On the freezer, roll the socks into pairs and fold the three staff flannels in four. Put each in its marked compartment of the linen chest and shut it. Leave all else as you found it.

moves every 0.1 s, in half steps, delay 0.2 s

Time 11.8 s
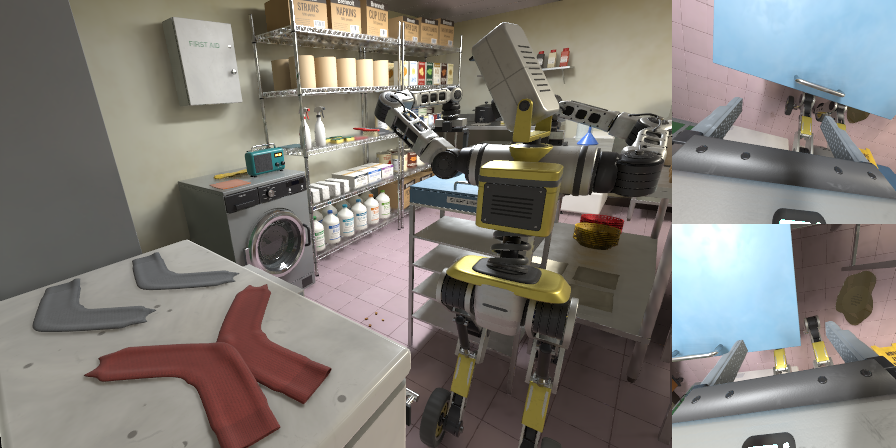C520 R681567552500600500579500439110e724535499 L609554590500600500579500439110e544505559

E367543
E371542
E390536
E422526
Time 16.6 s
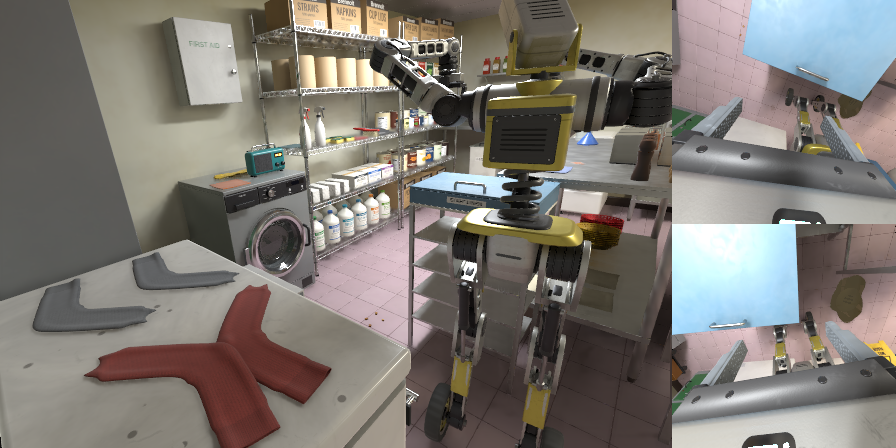C520 R677527556500600500582500443110e723495504 L604514590500600500582500443110e541466556

B502500516
B502500517
B502500517
B502500517
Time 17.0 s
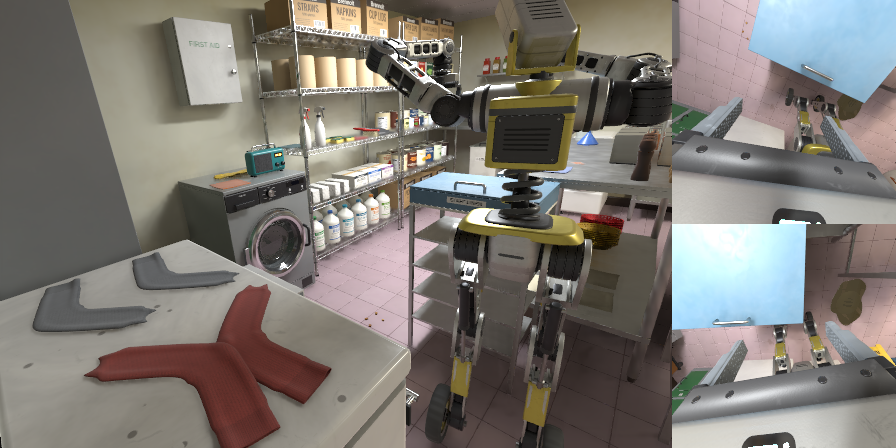C520 R674527559500600500585500447110e722495510 L598514589500600500585500447110e537466552

B502500517
B502500517
B503500517
B503500516
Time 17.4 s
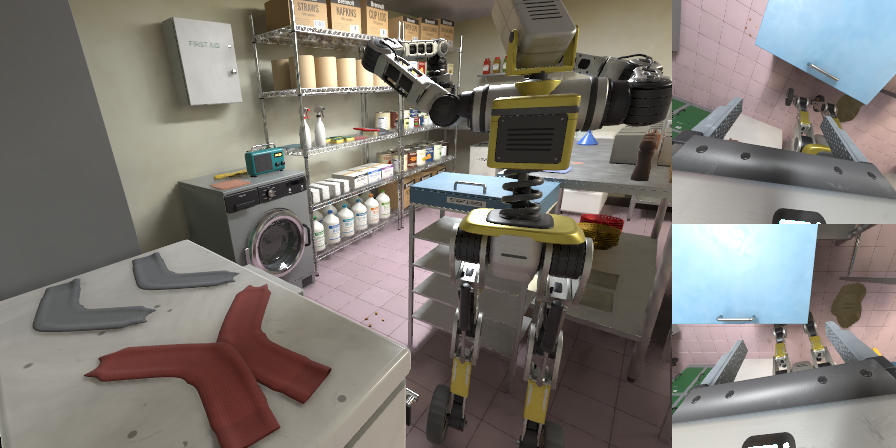C520 R669527563500600500587500451110e720495516 L593514589500600500587500451110e534466549

B502500515
B501500513
B501500512
B502500511
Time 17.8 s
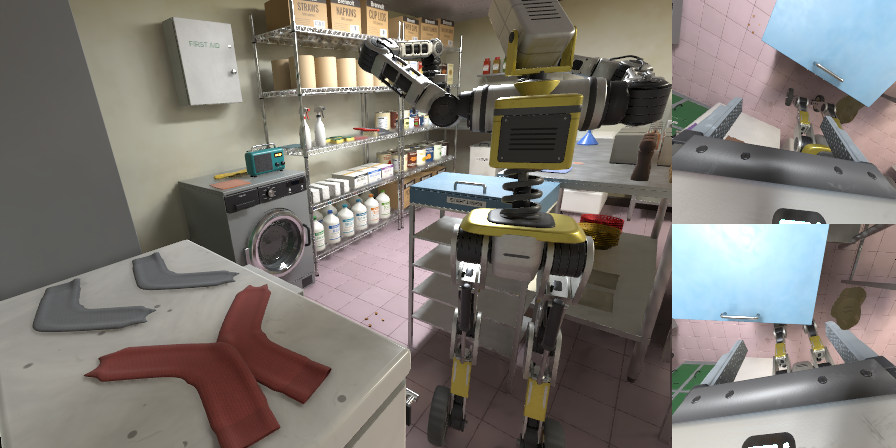C520 R666527566500600500589500455110e718495521 L588514588500600500590500455110e531466545

B502500510
B501500508
B500500506
B500500504
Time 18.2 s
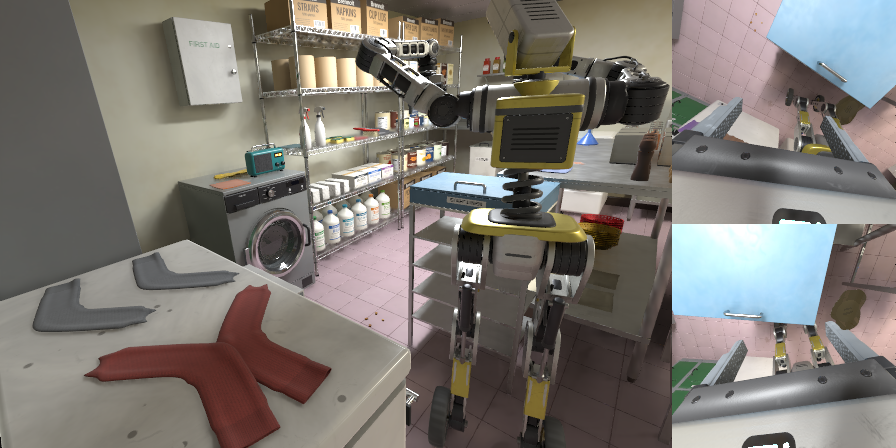C520 R663527568500600500591500458110e717495525 L584514587500600500591500458110e529466543

hold
hold
hold
hold
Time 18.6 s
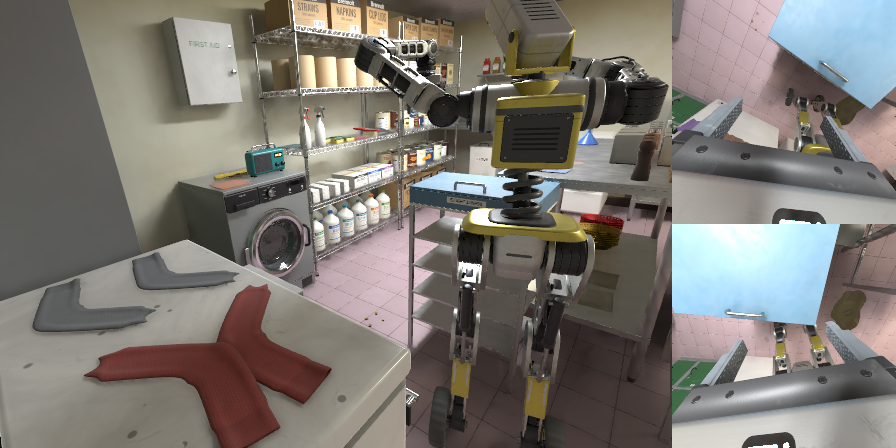C520 R662527568500600500591500459110e716495526 L583514587500600500591500459110e528466541

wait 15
E498500
E484499
E457499
E423499
E392500
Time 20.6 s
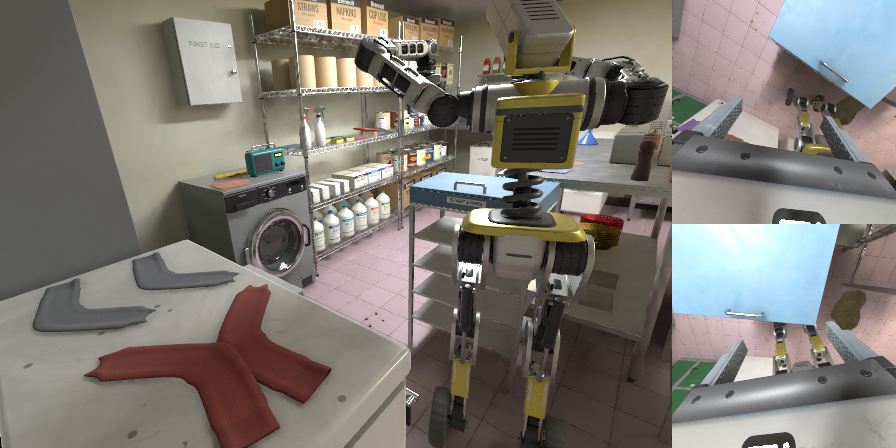C520 R662527568500600500591500459110e716495526 L583514587500600500591500459110e528466541

E369500
E358500
E360500
E374499
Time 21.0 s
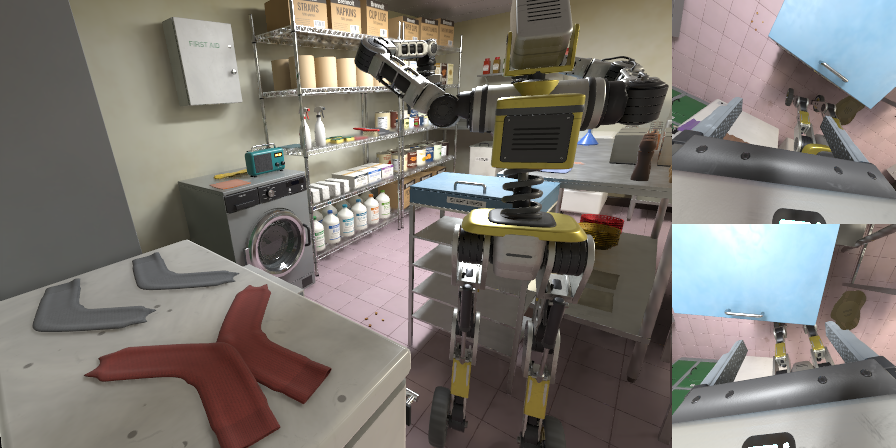C520 R662527568500600500591500459110e716495526 L583514587500600500591500459110e528466541

E401499
E436500
hold
hold
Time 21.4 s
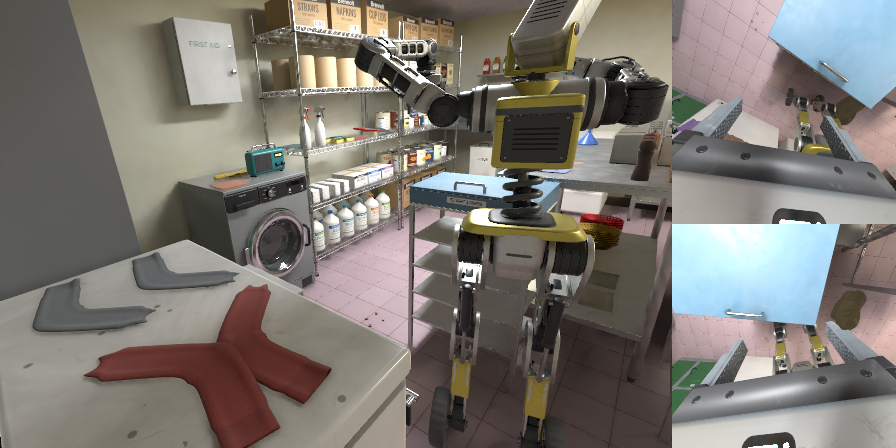C520 R662526568500600500591500459110e716495526 L583514587500600500591500459110e528466541

hold
hold
hold
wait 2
B500500503
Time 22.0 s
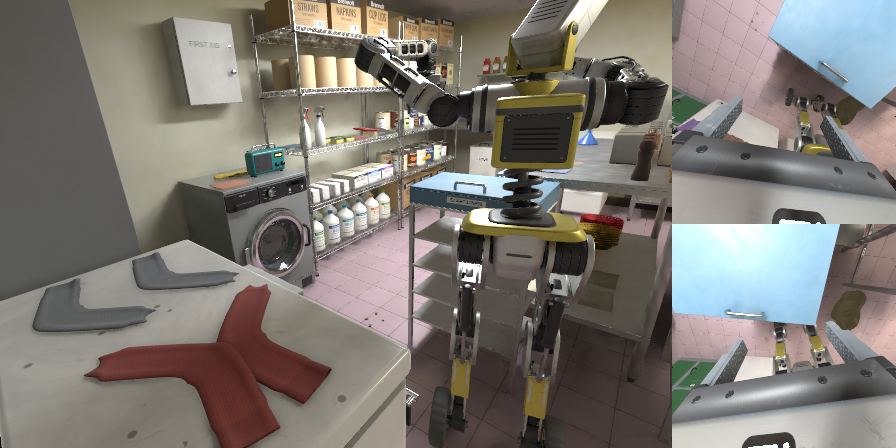C520 R662526568500600500591500459110e716495526 L583514587500600500591500459110e528466541

B500500511
B500500521
B500500531
R497500501 L498500499 B500500540
L498500499 B500500549
